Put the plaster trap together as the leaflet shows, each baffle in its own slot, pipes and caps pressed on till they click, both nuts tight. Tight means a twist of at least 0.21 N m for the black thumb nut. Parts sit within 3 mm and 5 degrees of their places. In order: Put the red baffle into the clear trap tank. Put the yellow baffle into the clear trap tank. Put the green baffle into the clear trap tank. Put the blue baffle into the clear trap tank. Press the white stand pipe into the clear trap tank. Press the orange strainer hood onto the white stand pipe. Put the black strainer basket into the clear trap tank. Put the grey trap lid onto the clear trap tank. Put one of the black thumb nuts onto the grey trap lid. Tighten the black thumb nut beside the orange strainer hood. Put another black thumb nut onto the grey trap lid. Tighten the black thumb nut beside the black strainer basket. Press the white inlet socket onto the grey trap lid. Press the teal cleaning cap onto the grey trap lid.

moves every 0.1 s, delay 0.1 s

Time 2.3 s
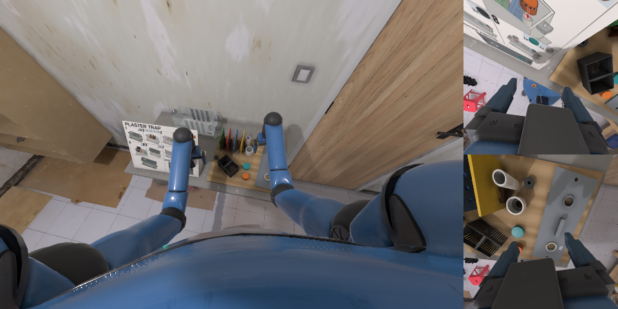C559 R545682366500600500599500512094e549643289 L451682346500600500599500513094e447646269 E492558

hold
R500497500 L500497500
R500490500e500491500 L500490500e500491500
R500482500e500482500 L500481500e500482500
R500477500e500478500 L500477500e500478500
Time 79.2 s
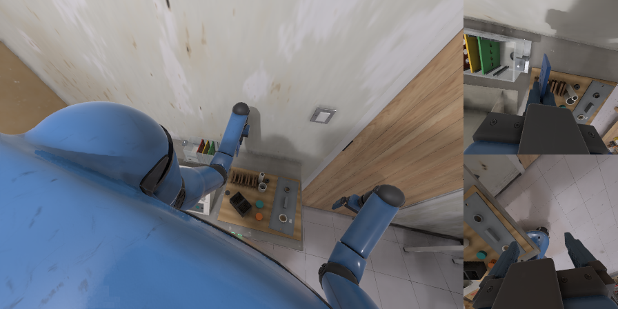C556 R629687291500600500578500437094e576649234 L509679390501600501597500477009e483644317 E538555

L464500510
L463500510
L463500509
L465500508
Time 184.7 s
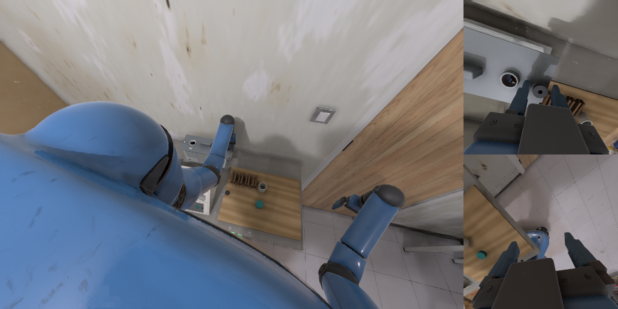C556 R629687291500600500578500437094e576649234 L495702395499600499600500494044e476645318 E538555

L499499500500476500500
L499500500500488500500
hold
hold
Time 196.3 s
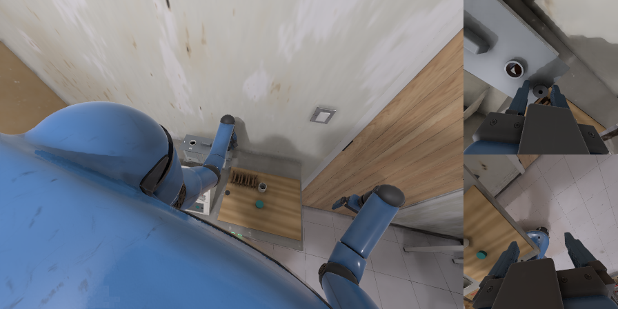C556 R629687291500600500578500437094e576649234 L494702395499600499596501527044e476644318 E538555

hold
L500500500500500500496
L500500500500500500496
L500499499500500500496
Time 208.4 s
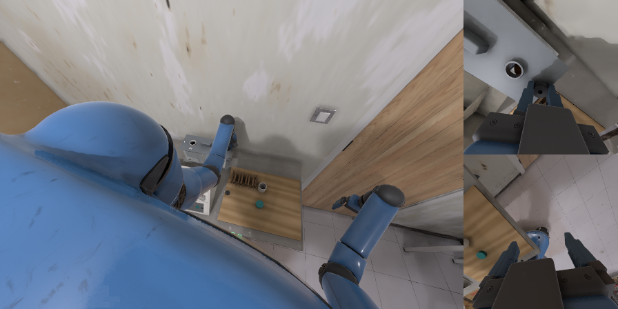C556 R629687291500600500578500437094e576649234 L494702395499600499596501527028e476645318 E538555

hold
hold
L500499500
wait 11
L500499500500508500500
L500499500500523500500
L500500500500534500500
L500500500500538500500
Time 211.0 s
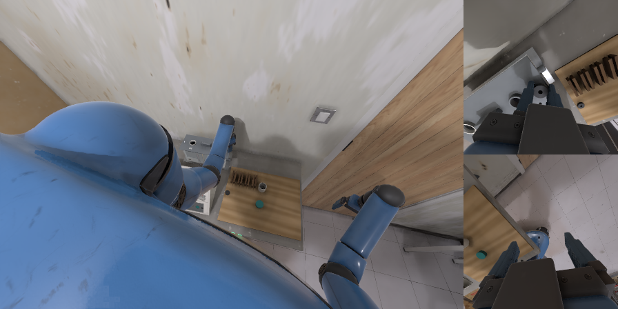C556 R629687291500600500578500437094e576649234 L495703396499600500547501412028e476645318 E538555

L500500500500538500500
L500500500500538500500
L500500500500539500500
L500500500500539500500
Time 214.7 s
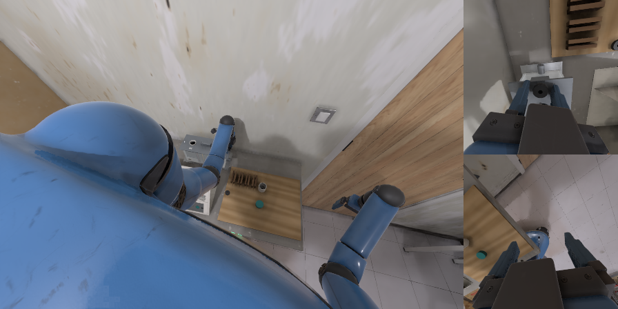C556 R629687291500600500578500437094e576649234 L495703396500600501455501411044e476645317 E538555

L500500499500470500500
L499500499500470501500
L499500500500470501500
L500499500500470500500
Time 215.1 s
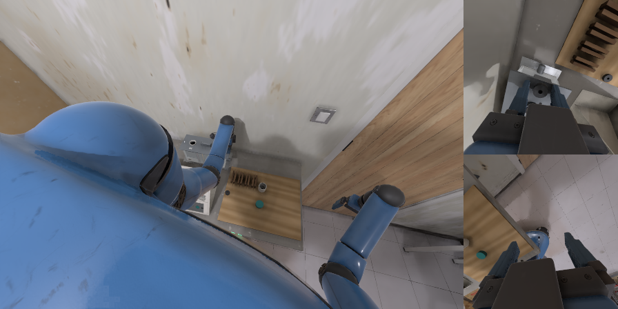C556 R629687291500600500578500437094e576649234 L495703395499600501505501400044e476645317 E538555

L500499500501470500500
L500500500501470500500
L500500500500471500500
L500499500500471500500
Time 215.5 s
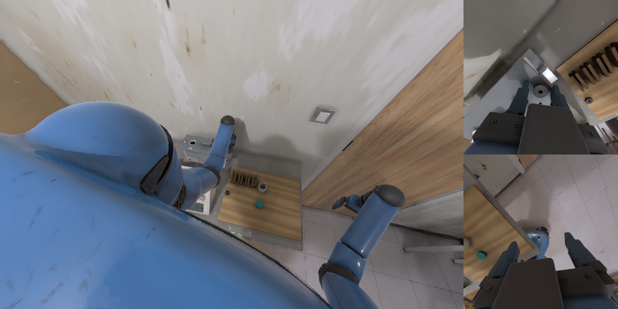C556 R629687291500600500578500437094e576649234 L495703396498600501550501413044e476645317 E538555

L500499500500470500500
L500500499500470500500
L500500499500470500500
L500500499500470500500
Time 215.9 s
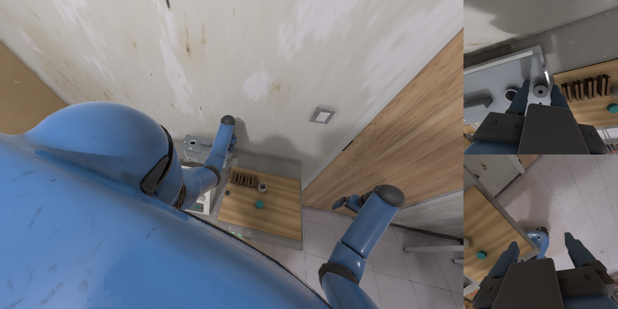C556 R629687291500600500578500437094e576649234 L495703396498600500583502445044e476645318 E538555

L500500500500470500500
L500500500500470500500
L499499500500470500500
L499499500500471500500
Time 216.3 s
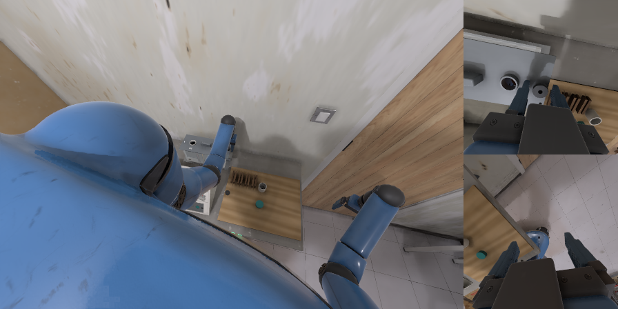C556 R629687291500600500578500437094e576649234 L494703395498600499599502488044e476645318 E538555

L500500500501471500500
L500500499501476500500
L500500499500488500500
hold
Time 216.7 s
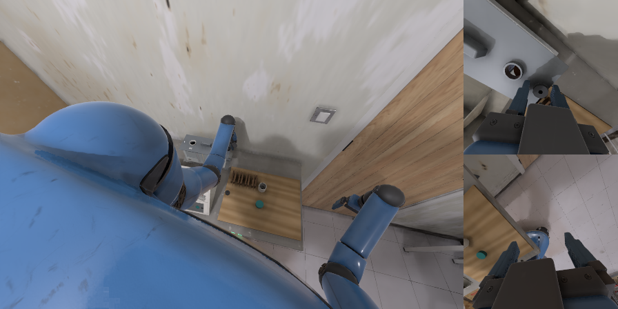C556 R629687291500600500578500437094e576649234 L494703395498600499596502526044e476645318 E538555

hold
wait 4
L500499500500500500496
hold
hold
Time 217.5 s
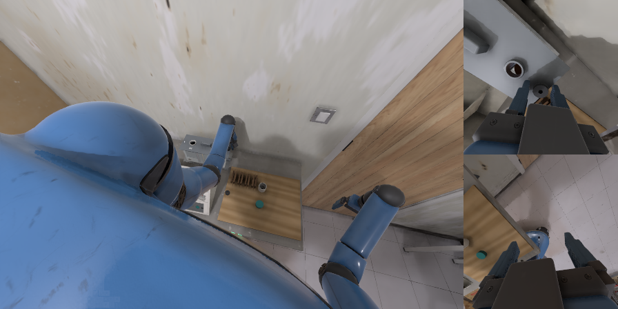C556 R629687291500600500578500437094e576649234 L494702395498600499596502527044e476645318 E538555

L499500499500500500496
L499500499500500500496
L500500500500500500496
L500500500500500500496
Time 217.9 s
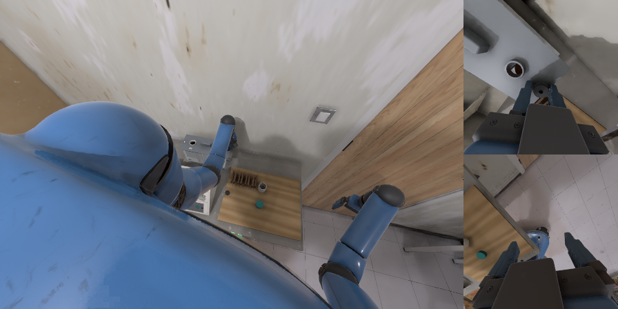C556 R629687291500600500578500437094e576649234 L494703395498600499596502527034e476645318 E538555

L500499500500500500496
L500499500500500500496
L500500500500500500496
hold
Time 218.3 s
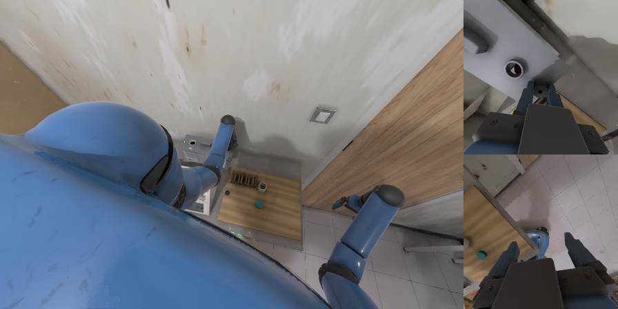C556 R629687291500600500578500437094e576649234 L494703395498600499596502527029e476645318 E538555

L499500500500500500496
L499500500500500500496
L499500500500500500505
hold
hold
hold
hold
L500499500
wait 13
L500499500500507500500
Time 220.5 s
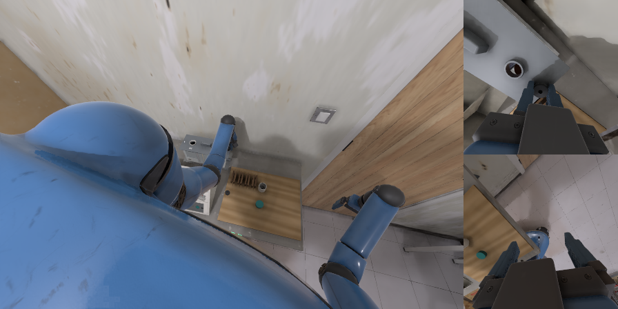C556 R629687291500600500578500437094e576649234 L494703395499600499596502527028e476644318 E538555

L500499500500523500500
L500500500500535500500
L500500499500538500500
L499500499500538500500
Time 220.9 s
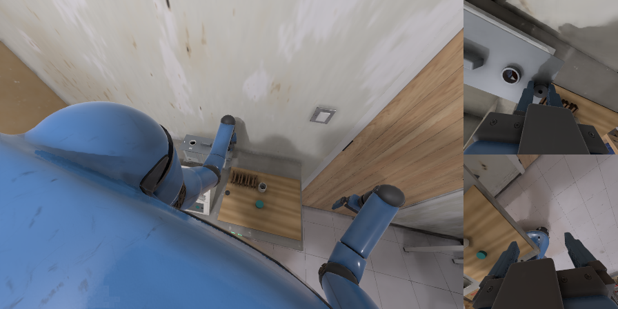C556 R629687291500600500578500437094e576649234 L494703395498600500599502489028e476645318 E538555

L500500499499539500500
L500500499499539500500
L500500500500538500500
L499500500500538500500
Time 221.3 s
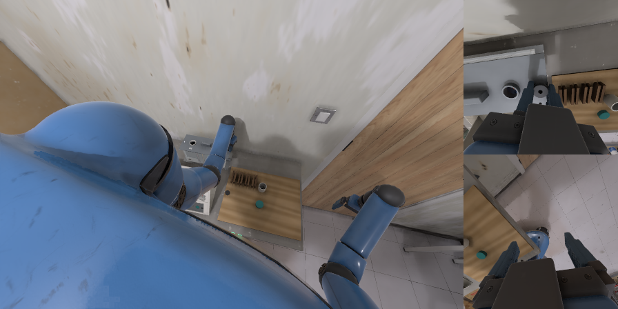C556 R629687291500600500578500437094e576649234 L494703395498600500576501435028e476645317 E538555

L500500500500539500500
L500500499500539500500
L500500499500539500500
L499499500499539500500
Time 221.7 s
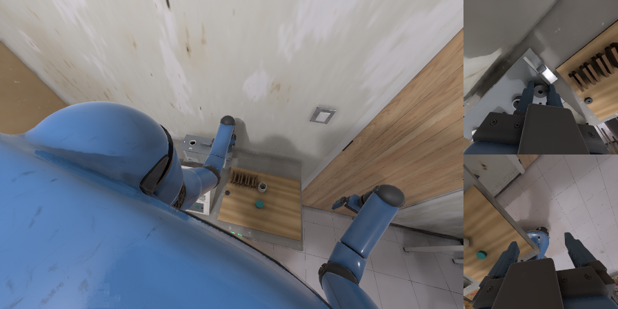C556 R629687291500600500578500437094e576649234 L495703396498600501533502406028e476645317 E538555

L499499500499538500500
L500500500500538500500
L500500500500539500500
L500500500500539500500
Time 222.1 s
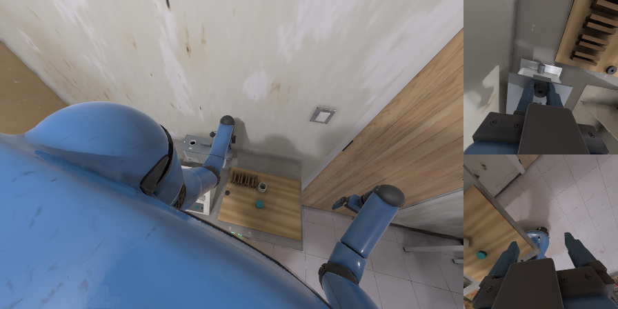C556 R629687291500600500578500437094e576649234 L495703396499600501467501406028e476645317 E538555

L500500500500538500500
L500500500500538500500
L500500499500539500500
L500500499500539500500
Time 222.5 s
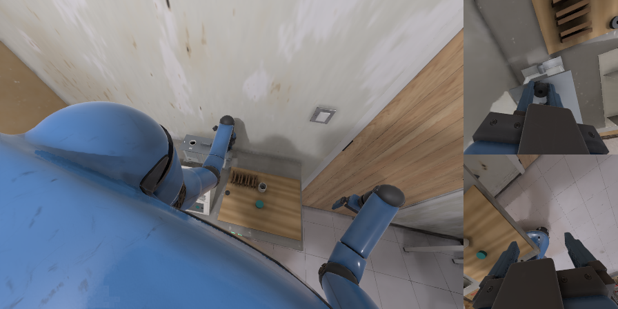C556 R629687291500600500578500437094e576649234 L495703396500600501424501434028e476645317 E538555

L500500499500531500500
L500500499499515500500
L500499499499504500500
hold
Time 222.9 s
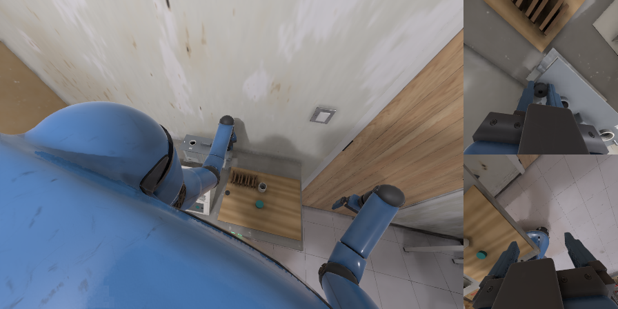C556 R629687291500600500578500437094e576649234 L495703395500600501404500472028e476645317 E538555

hold
L500499500500500500517
hold
hold
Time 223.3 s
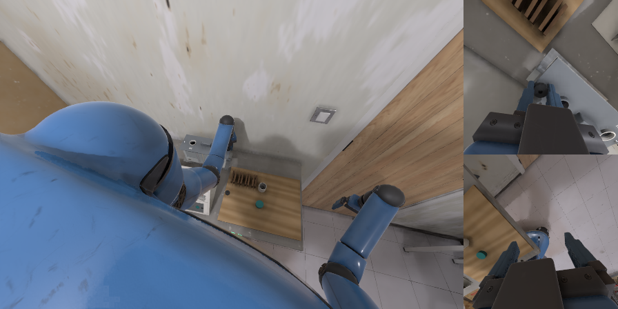C556 R629687291500600500578500437094e576649234 L495703395500600501404500473028e476645317 E538555

hold
hold
hold
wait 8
L500500499500494500500
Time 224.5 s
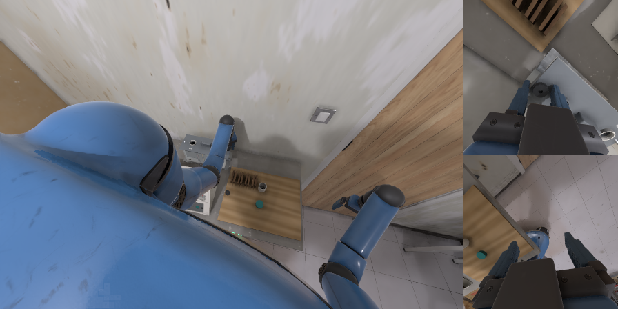C556 R629687291500600500578500437094e576649234 L495703395500600501404500473045e476645317 E538555

L500500499500482500500
L500500500500473500500
L500500500500470500500
L500500500500470500500
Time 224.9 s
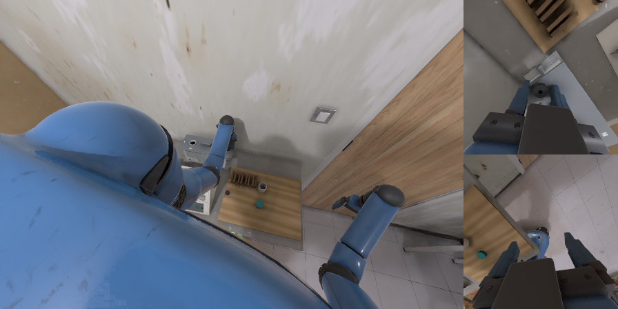C556 R629687291500600500578500437094e576649234 L495703395500600501413500451045e476645317 E538555

L499499500500470500500
L499499500500470500500
L500500500500470500500
L500500499500471500500
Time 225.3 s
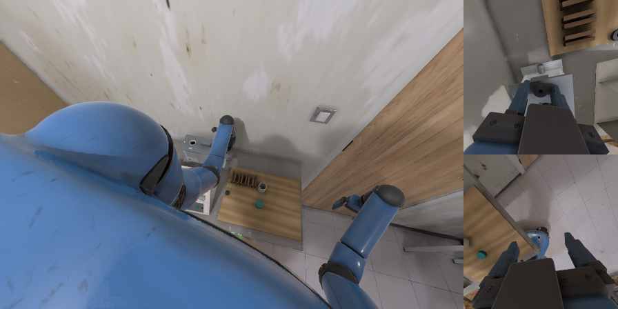C556 R629687291500600500578500437094e576649234 L495703396500600501450500414045e476645317 E538555

L500499500500471500500
L500500500500470500500
L500500500500470501500
L500500500500470501500
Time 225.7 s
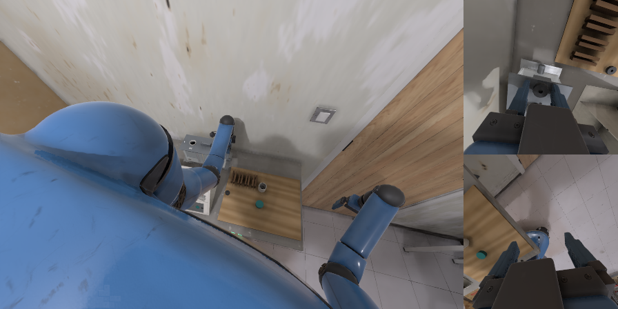C556 R629687291500600500578500437094e576649234 L495703396499600500493500400045e476645317 E538555

L500499500501470500500
L500499500501470500500
L500500500500470500500
L500500500500470500500
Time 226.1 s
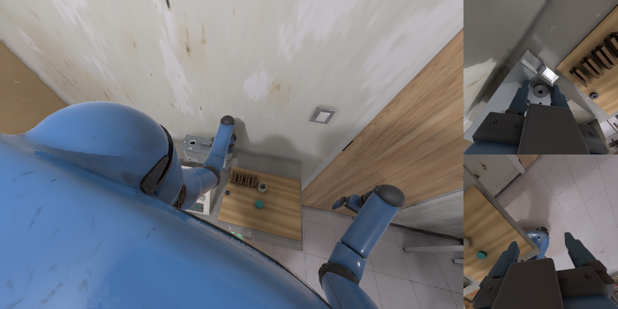C556 R629687291500600500578500437094e576649234 L495703396499600501539501408045e476645317 E538555

L499500500500470500500
L499500499500470500500
L500499499500470500500
L500499499500471500500
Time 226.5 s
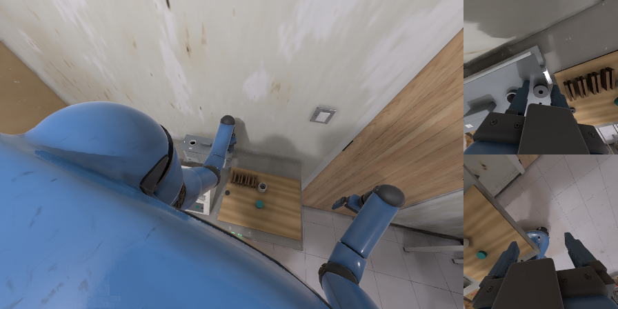C556 R629687291500600500578500437094e576649234 L494703396498600500573501431045e476645317 E538555

L500500500500471500500
L500500500500470500500
L500500500500470500500
L500500500500470500500
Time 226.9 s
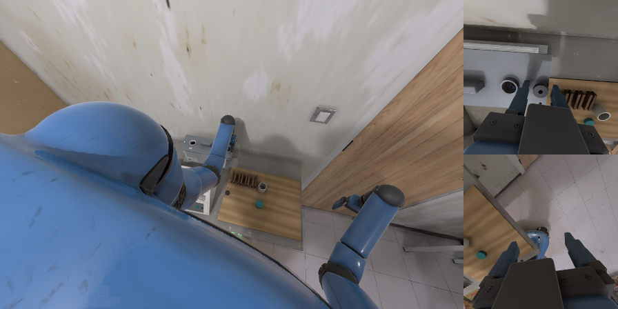C556 R629687291500600500578500437094e576649234 L494703396498600500596501471045e476645318 E538555

L500499500500470500500
L500499499501470500500
L500500499501476500500
L500500500500488500500
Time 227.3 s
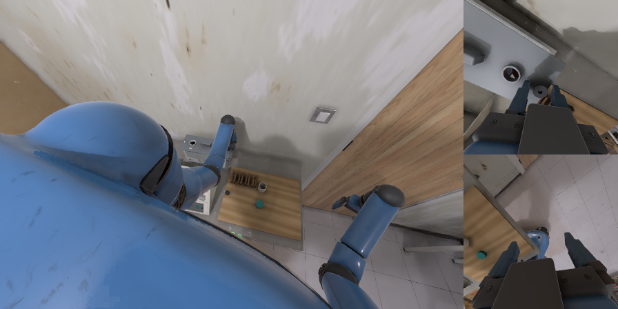C556 R629687291500600500578500437094e576649234 L494703395499600499599501517045e476645318 E538555

hold
hold
hold
hold
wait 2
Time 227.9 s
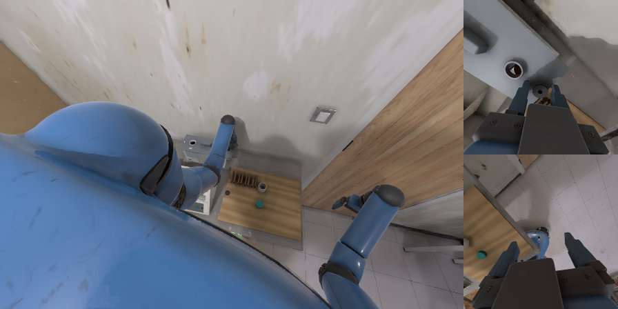C556 R629687291500600500578500437094e576649234 L494703395499600499596501527045e476644318 E538555

L499500499500500500496
hold
hold
hold
L500499500500500500496
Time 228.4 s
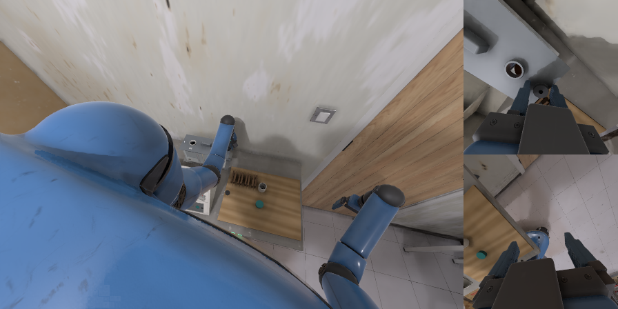C556 R629687291500600500578500437094e576649234 L494703395499600499596502527041e476645318 E538555

hold
L500500500500500500496
L500500500
L500499500500500500496
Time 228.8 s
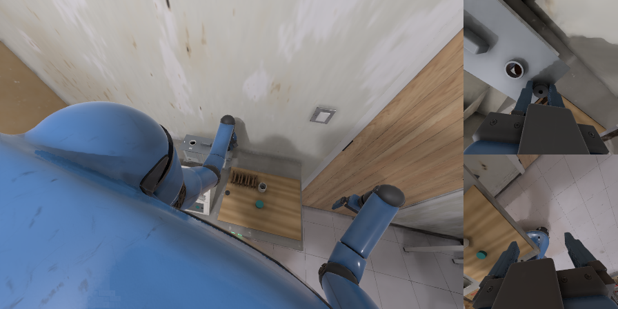C556 R629687291500600500578500437094e576649234 L494703395499600499596502527033e476645318 E538555

hold
L500500500500500500496
hold
L500500500500500500496
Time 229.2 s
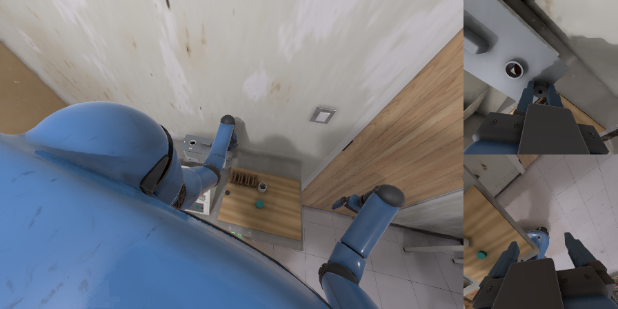C556 R629687291500600500578500437094e576649234 L494703395499600499596502527028e476644318 E538555

L500500500500500500505
hold
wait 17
L499500500500508500500
L500500500500523500500
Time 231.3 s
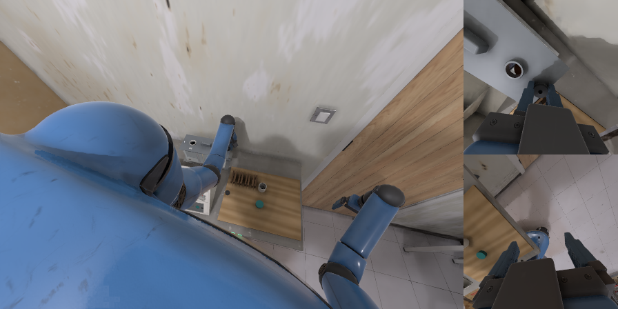C556 R629687291500600500578500437094e576649234 L494703395499600499597501525028e476644318 E538555

L500500499500534500500
L500500499500538500500
L500500499500539500500
L500500499500539500500
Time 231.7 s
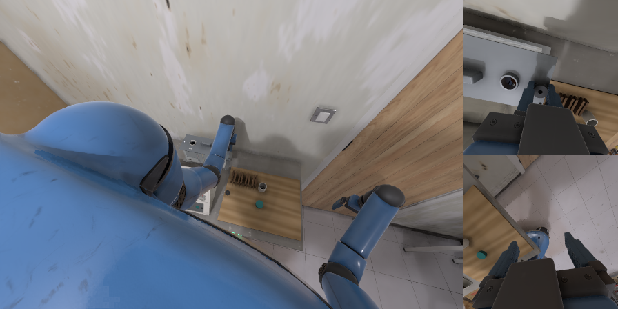C556 R629687291500600500578500437094e576649234 L495703395499600500594501467027e476645317 E538555

L500500500499539500500
L500500500499539500500
L499500500500538500500
L499500500500538500500
